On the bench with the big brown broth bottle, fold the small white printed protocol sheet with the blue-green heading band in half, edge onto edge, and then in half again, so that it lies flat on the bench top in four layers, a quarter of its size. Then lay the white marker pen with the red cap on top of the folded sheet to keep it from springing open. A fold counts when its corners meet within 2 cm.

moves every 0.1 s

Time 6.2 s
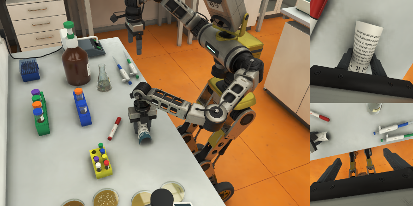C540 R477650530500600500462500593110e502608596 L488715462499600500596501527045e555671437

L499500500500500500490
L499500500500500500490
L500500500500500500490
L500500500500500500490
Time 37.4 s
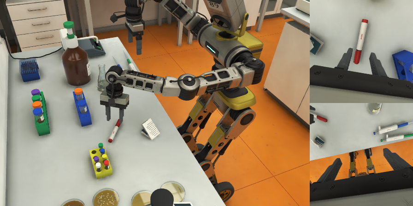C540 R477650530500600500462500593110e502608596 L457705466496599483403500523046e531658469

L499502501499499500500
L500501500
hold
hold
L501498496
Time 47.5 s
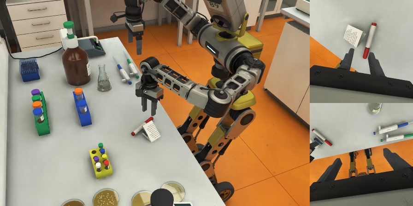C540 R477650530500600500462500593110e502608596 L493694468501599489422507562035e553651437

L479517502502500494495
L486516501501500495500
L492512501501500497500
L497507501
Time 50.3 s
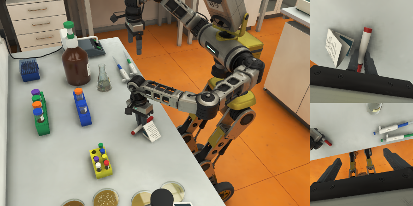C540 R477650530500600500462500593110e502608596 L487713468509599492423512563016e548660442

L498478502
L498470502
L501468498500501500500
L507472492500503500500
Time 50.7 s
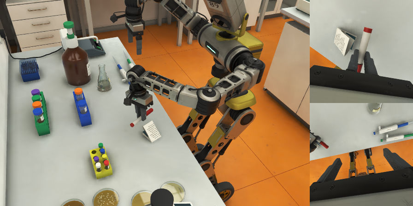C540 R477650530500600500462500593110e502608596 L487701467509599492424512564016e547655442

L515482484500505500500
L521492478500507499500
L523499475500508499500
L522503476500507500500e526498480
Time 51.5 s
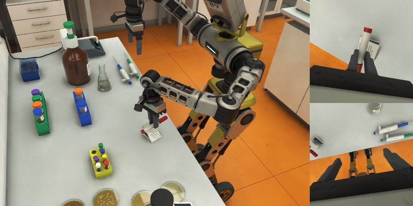C540 R477650530500600500462500593110e502608596 L500699453508599491435512575016e562653430

hold
hold
hold
hold
L498504502
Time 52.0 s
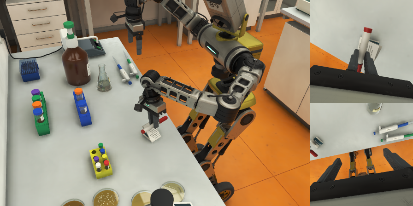C540 R477650530500600500462500593110e502608596 L500699453508599490434512575016e562653430

L496509505
L493514507
L492516509
L492516509
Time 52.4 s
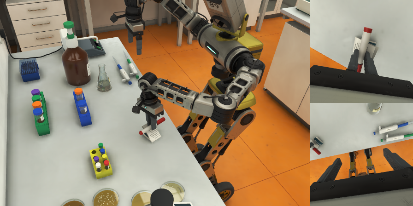C540 R477650530500600500462500593110e502608596 L498704456508599490435513574016e559655432

L493515508500500501500
L494514506
L496514504
L497512503
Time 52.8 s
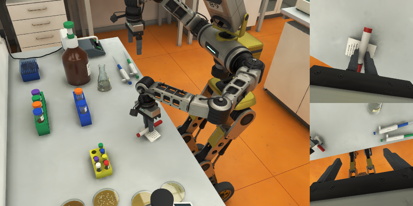C540 R477650530500600500462500593110e502608596 L495711459508599490434512574016e556658434

L498511503
L499508502
L499505500
L500502500
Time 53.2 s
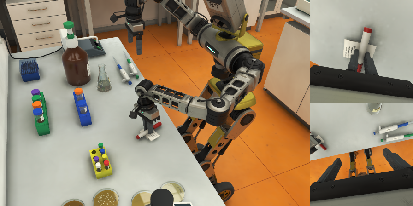C540 R477650530500600500462500593110e502608596 L494714460507599490434512574016e556660435

hold
L500500500
hold
L500500500500500500510
hold
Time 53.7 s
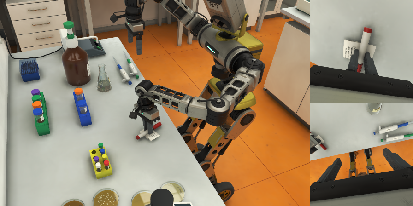C540 R477650530500600500462500593110e502608596 L494715460507599490434512574024e556660435

hold
hold
hold
hold
L500500500500500500490
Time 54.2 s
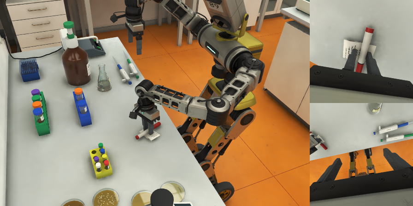C540 R477650530500600500462500593110e502608596 L494715460507599490434512574026e556660434

L500500500500500500490
L500500500500500500490
L500500500500500500494
hold
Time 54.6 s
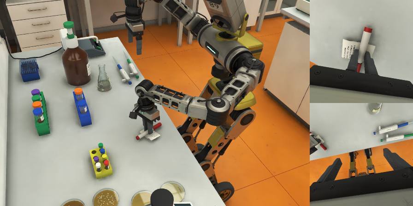C540 R477650530500600500462500593110e502608596 L494715460507599490434512574016e556660434

hold
L500498500
L501493499
L503486497
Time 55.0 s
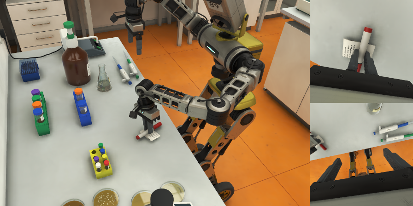C540 R477650530500600500462500593110e502608596 L495713460507599490434512574016e556660434

L506478494
L507473492500501500500
L507470491500502499500
L506474493501508499500
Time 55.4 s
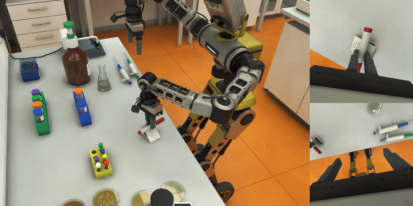C540 R477650530500600500462500593110e502608596 L497702457507599490436512575016e559655432

L503484496502517500500
L501492498502525500500e505493497
L499497499503530500500
L498499500503532500500
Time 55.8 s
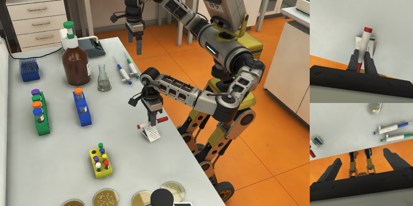C540 R477650530500600500462500593110e502609596 L498697455504600492466509594016e561653431

L498500501503532500500
L499500501503532500500
L499499501503533500500
L498499501503533500500
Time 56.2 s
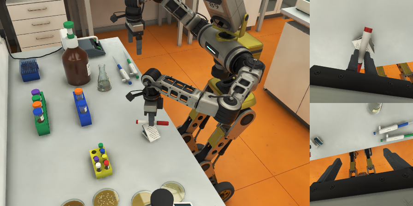C540 R477650530500600500462500593110e502608596 L497697456501600495515505599016e562654430

L498499501503532500500
L499500500503527500500e503499498
L500500500502520500500
L500500500501512500500
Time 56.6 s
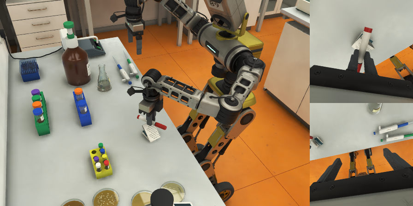C540 R477650530500600500462500593110e502607596 L497697456500600499553501585016e563653429

hold
hold
hold
L500502500500503500500
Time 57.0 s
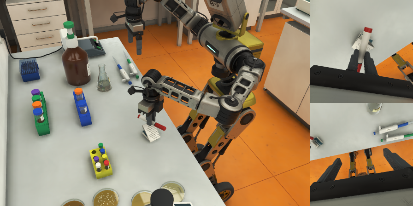C540 R477650530500600500462500593110e502608596 L497697456500600500556500583016e563654429

L499506500500506500500
L498511501500506500500
L497515503500506500500
L496517505499504499500
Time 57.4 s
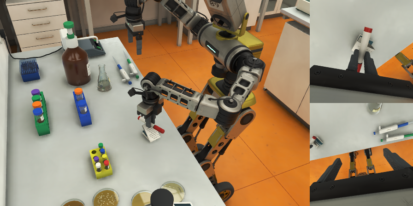C540 R477650530500600500462500593110e502607596 L496701456500600500564500577016e562656430

L495516506
L495516506
L497515505
L498513504499500500500
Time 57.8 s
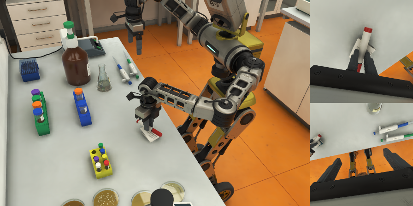C540 R477650530500600500462500593110e502607596 L494708459501600499564500576016e560659431

L498511503499500499500
L499510502
L499509501
L499507500
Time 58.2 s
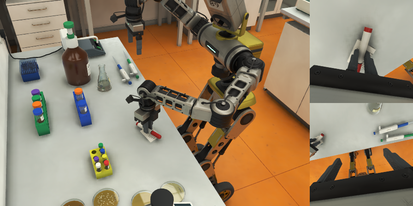C540 R477650530500600500462500593110e502607596 L494713460502600498564500576016e559661432

L500505500
hold
hold
L500500500500500500512
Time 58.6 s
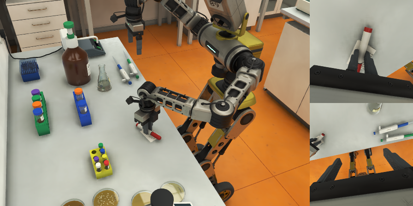C540 R477650530500600500462500593110e502607596 L494714460502600498565501576016e559661432

hold
hold
hold
hold
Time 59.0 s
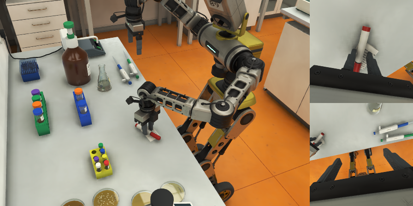C540 R477650530500600500462500593110e502607596 L494714460502600498565501576028e559661432

hold
L500499500
L500497500500500500505
L499497499
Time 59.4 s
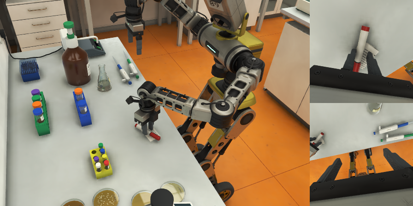C540 R477650530500600500462500593110e502607596 L494714460502600498565500576033e559661432

L498499499
hold
hold
hold
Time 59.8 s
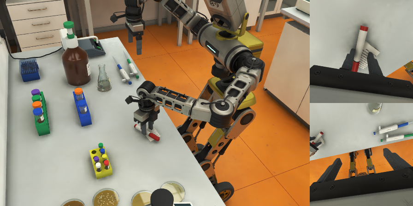C540 R477650530500600500462500593110e502607596 L493713460502600498564500576033e559661432

L501502500500500500495
L502503501500500500479
L501503501
hold
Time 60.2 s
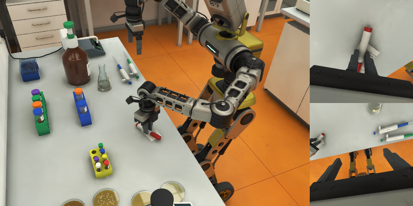C540 R477650530500600500462500593110e502607596 L493714460501600498564501576016e559661432

hold
L500501500500500499495
L501497500e501496499
L502491499500500500500e503491497
L502482496501500502500e506490495
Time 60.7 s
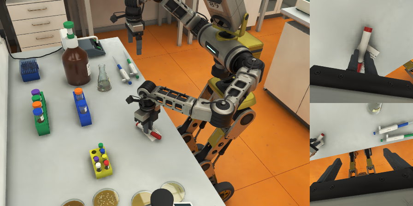C540 R477651530500600500462500593110e502608596 L494712460501600498564500576016e559660432

L504475494
L506472492501499501500
L507473491501496500500
L506479493500488500500
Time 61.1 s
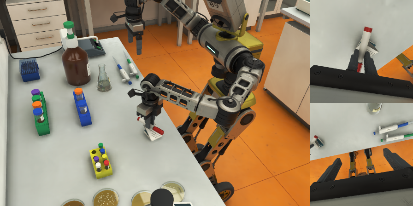C540 R477650530500600500462500593110e502608596 L496701456500600500562500578016e563655429

L504487496500479500500
L503494497500472500500
L502498497500469500500
L502500498500468500500
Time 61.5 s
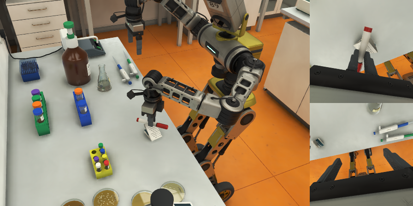C540 R477650530500600500462500593110e502608596 L498697455500600499527501596016e564654429

L502500498500467500500
L502500498500467500500e502497499
L502500498500467500500
L502499498501467500500
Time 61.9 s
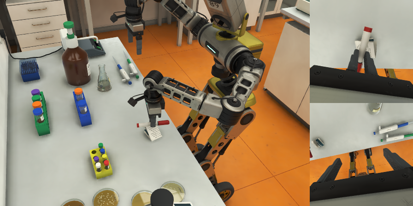C540 R477650530500600500462500593110e502608596 L499697454500600499477501597016e565654428

L503500498501469500500
L502500499500476500500
L501500500500484500500
L500499500500492500500
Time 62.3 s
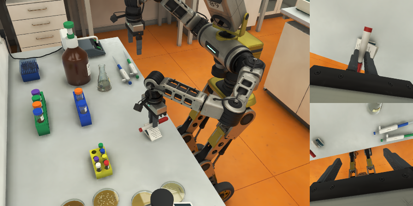C540 R477650530500600500462500593110e502608596 L499697454500600500443500582016e566654428

hold
L500500500
hold
hold
L500505503
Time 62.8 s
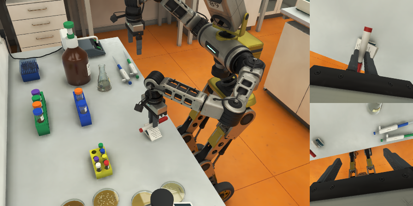C540 R477650530500600500462500593110e502608596 L499697454500600500442500581016e566654428

L500510508500502500500
L498514512500503500500
L496517513500502500500
L495518512500501500500
